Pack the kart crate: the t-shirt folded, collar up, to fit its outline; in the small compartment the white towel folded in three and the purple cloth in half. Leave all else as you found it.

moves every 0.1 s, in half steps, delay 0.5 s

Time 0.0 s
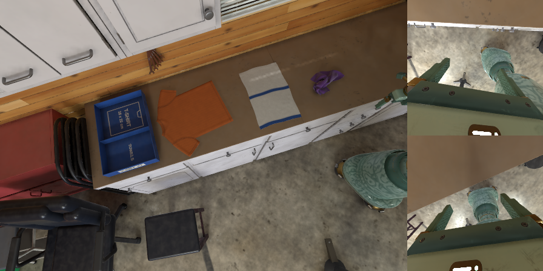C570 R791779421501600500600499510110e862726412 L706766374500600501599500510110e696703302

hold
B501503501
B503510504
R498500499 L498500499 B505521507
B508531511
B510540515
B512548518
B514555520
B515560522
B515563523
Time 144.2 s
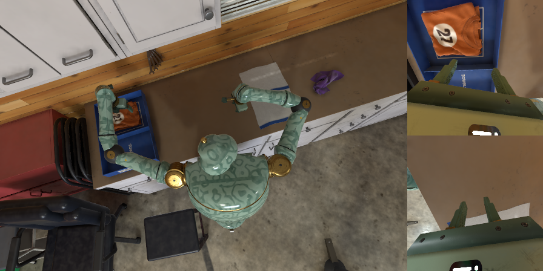C570 R516780389487598514470483594039e591746369 L360767384499600506600501495076e367738314

R504484523497508497500 L591496524498538499496
R504484523497508497500 L591496524498538499500
R504484523497506497500 L592496522498538499496
R504484523497506497500 L593496525498538499500
R504484523497506497500 L593498525499538502496
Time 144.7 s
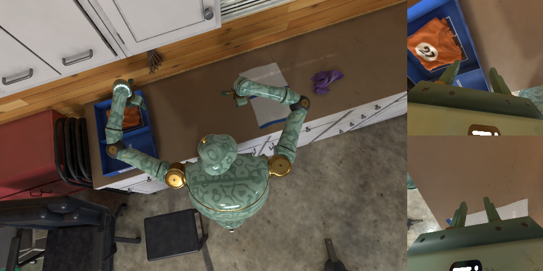C570 R517777395489599511474486596039e589743369 L382766390500600505593502464068e370735321

R506484524497506497500 L591496524500538500500
R504484523497506497500 L591496524498538499497
R504486523495508496500 L590496523498536499500
R504486523497508497500 L588496523500536500496
R503484520497506497500 L586496522500536500500
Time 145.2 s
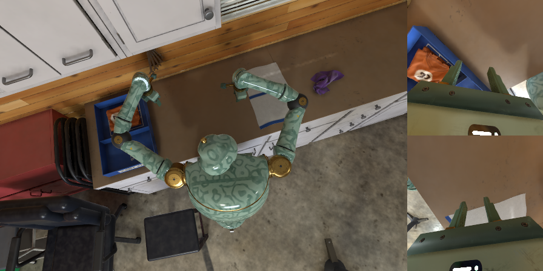C570 R518773401493599508480490597039e585739370 L406766397500600503576502435056e378732332

R503484520497506497500 L582496520500534500497
R503486520496506499500 L580498520500532500500
R504488519498506499500 L576498520499532502497
R504488517499504497500 L572496519499530502500
R503488516497504497500 L568496517500528500497
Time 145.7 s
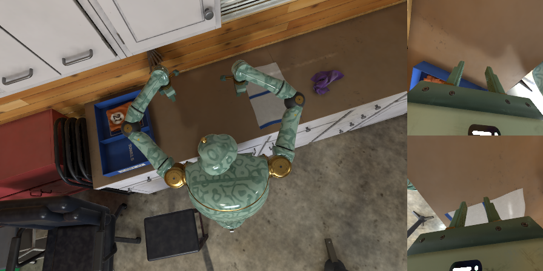C570 R519769407496600505485495599039e581735370 L429765403501600502550501413049e390730345

R503488516497504497500 L561498515500526500500
R501490513498504499500 L556498515500524500500
R502492511499504497500 L551496513500520500500
R503492510 L545496511500516500500
R500494504500502500500 L526498505500510500500
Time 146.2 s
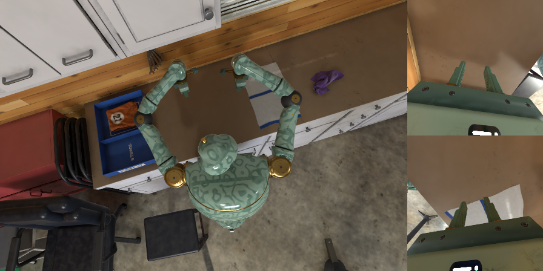C570 R520766412499600502490498599039e576732371 L449764408500600500524500403040e405729354

hold
L501498498
hold
hold
hold
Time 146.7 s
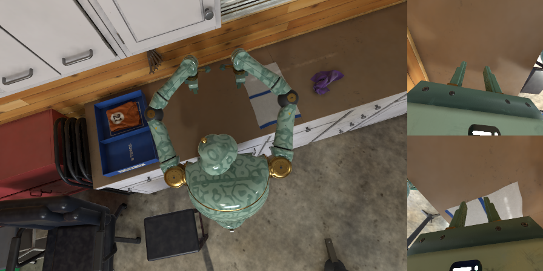C570 R520764416500600500493500600039e573731371 L461764412500600500508500400040e416729359

hold
L499498497
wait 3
B500498500
B501492502
B502483505
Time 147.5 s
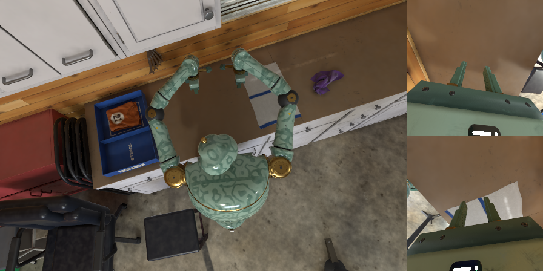C570 R520764416500600500493500600039e573731371 L461764411500600500508500400040e416729359

B503473508
B504464510
B505457512
B506449514
B507443516
B508437518
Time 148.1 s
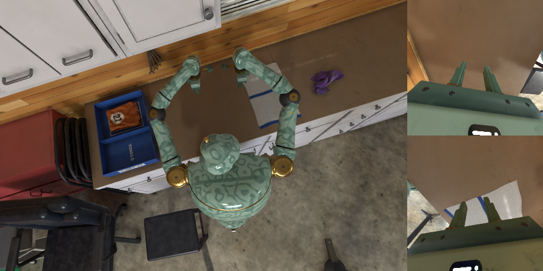C570 R523764417500600500492500600039e576731372 L464764412500600500509500400040e418729359

B509433519
B509430520
B509429521
B509428521
B509429520
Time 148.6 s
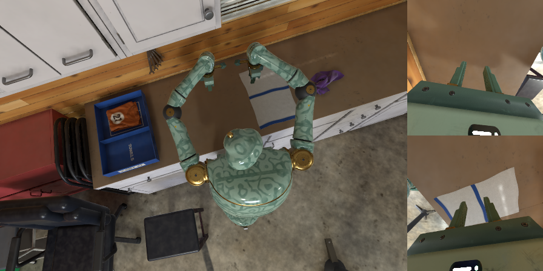C570 R544764424500600500486500599039e599731382 L484764415500600500514500401040e443729360

B508432519
B508436518
B507440517
R498498499 B506446515
B506453513
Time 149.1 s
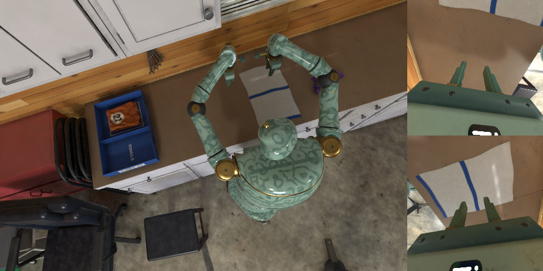C570 R569764434499600500479500598039e627731397 L510764422500600500521500402040e473729364

B505461511
B503470509
B502479506
B501489503
hold
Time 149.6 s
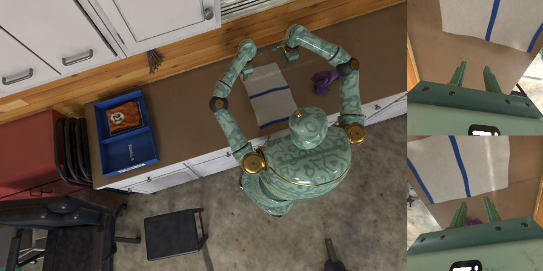C570 R587764444499600500474500597039e645731408 L529764428500600500526500404040e493729367

hold
hold
hold
hold
hold
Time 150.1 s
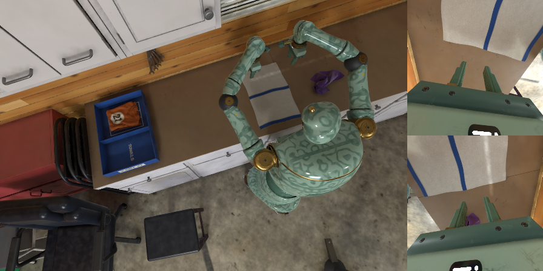C570 R595764448499600500472500596039e655731415 L537764431500600500529500404040e504729370

hold
R500504500 L500504500
R500516500e502510505 L500516500e495510502
R499532502e505518508 L499532502e494522504
R499546502498500499500e507532511 L499546502498500499500e489536507
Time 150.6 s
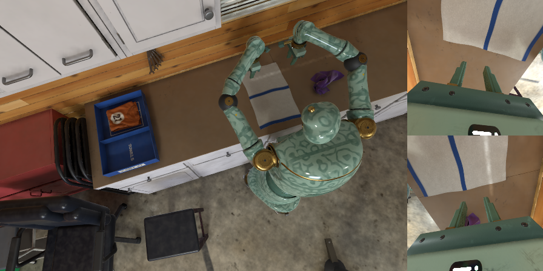C570 R594764448499600500472500596039e655731415 L537764431500600500529500404040e504729370

R499554502e509542516 L499556502e484546509
R500558500e511546517 L500558500e481548510
R501544498e510538514 L501544498e485538507
R501532498e507530511 L501532498e487528506
R501534498e506530513 L501534498e489530507
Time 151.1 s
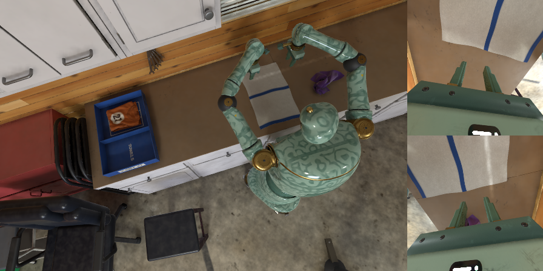C570 R594769448500600500472500596039e656733416 L537769431500600500529500404040e503732370

R500542500e508536514 L501542498e486538510
R500540500e508536514 L500540500e486536510
R501534498e508532514 L501534498e486534508
R501536496e508534514 L500538496e486534508
R501536496e510532514 L500536496e485530505
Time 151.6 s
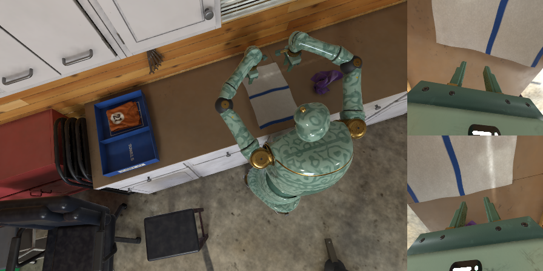C570 R594781448500600500472500596039e658743420 L537781431500600499529499404040e499742372

R501524496502500501500e508522507 L501524496e490522503
R502506494e506508502 L502506494502500501500e496510500
hold
hold
L501496498
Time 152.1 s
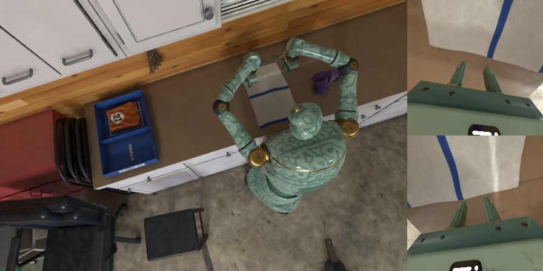C570 R594793448500600499472500596039e660754424 L537793431500600499529499404040e495753375

hold
R499502502 L501502503
R489506528 L499506532
R479508556 L497510563
R471516577498500499500 L498516585
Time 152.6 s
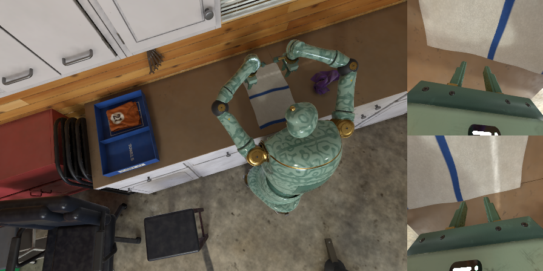C570 R594794448499600500472499596039e661754424 L537793431500600500529500404040e494754375

R471522583 L499520594500502500500
R472526575501500498500 L500522585
R476528564 L500526573
R482532549 L499532553
R487536536 L500536540
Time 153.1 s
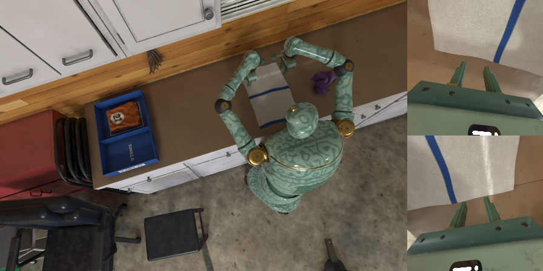C570 R591795458500600499472500596039e653757426 L536795441500600499529499404040e501757381

R491538524 L499538530
R493540519 L500538522
R494538511 L501536513
R497534507 L501532509
R499522502 L501520503
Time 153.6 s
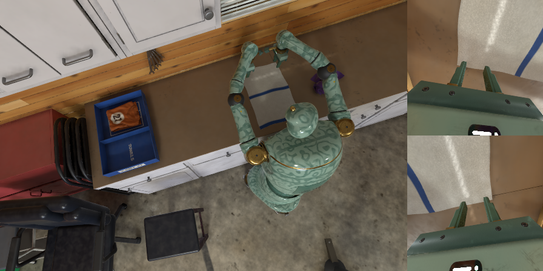C570 R585802472500600499472501596039e639764426 L536802458500600499528499404040e516764390

hold
hold
hold
R500504500 L500504500
R501508498 L500508500
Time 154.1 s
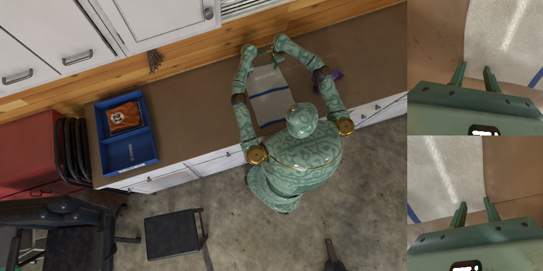C570 R584812476500600500472500596039e636771428 L536812462500600499528499404040e520770393

R501508498 L501510498
R501506498 L501506498
R501504498500500500497 L501506498500500500497
R500504500500500500496
hold
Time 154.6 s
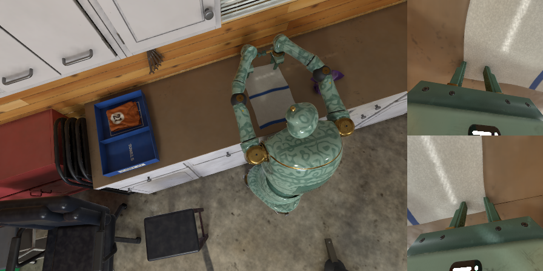C570 R584813476500600500472500596039e636771428 L536813462500600500528500404040e520771393

R500504500498500499503
hold
hold
hold
R501504498 L501504498
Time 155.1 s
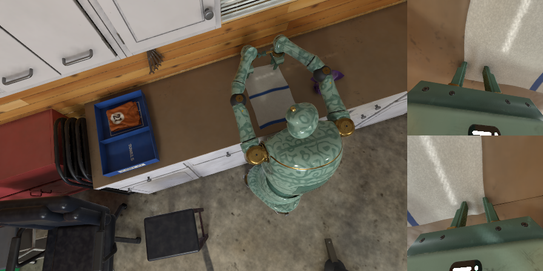C570 R584814476500600500472500596035e636771428 L536813462500600500528500404037e519771393

R501504496500500500496 L500504496500500500496
R500504496
R500504494500500500493 L502504494498500499494
R502504494 L502504494
R502504494498500499497 L502504494500500500497
R502504494 L502504494
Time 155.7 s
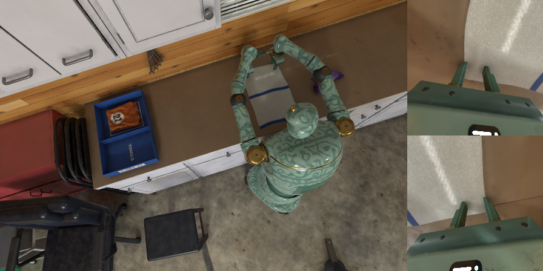C570 R584814476500600500472500596038e637771428 L536813462500600500528500404037e518771393

R502504494500500500497 L500504494498500499497
R502504494
R502504494500500500497 L501504496499500502496
L502504494
R501504496498500499496 L500504494500500500497
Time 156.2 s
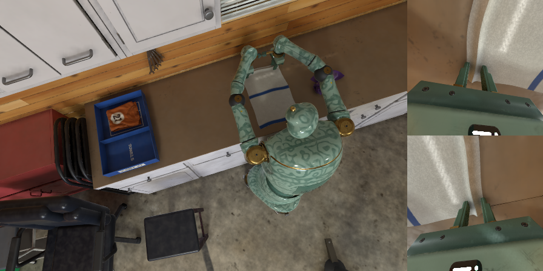C570 R584814475500600500472500596027e638771428 L537813461500600501528500404026e516771392

R502504494 L500504494
R502504494500500500497 L500504494498500499497
R502504494 L502504494
R502504494498500499493 L502504494500500500493
R502502494498500499493 L502504494500500500493
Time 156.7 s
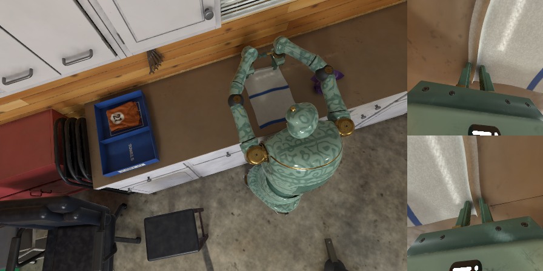C570 R584814474500600500472500596017e639771429 L537813460500600500528500404017e515771392

R501502496500500500495 L500504496498500499495
hold
R501502498
L501502498
R501500498
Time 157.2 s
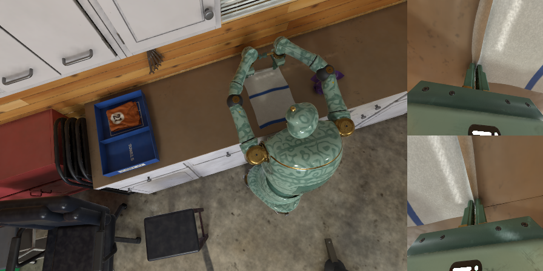C570 R585814472500600500472500596004e641771429 L537813459500600501528501404005e513770391

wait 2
R501490498 L501492496
R501478496 L500482494
R503470493 L501472492502500501500
R504468489502500501500 L502470488504500501500
R506470485504500501500 L504470484504500501500
R506468483504500501500 L505470482504500501500
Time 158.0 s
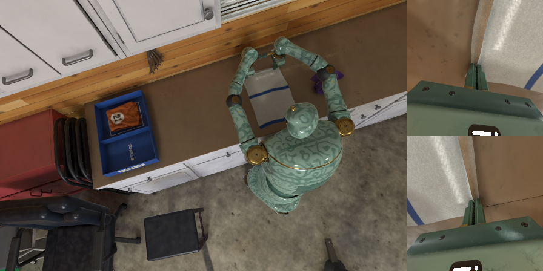C570 R585814472500600500472500596002e641771429 L537813459501600500528500404002e514770391

R508468479506500502500 L504470478504500501500
R507468475506500500500 L505470474506500502500
R509468469508500501500 L508470469507500503500e474468477
R512468462508500501500 L509470460509500504500e466468470
R516468453511500504500 L513468449512500502500
